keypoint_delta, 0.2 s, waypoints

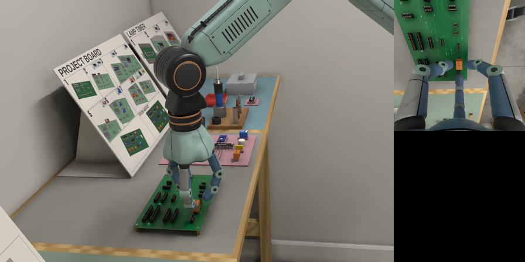R -40 453 840, 2 100 6, 72 3 -69, 28, tips 0 -23 146, 19 11 146, -18 11 146. Camera 1354, -3 36 93, 100 8 0

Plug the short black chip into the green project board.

R498490514498499502504499496t500499500i501501500m498501500
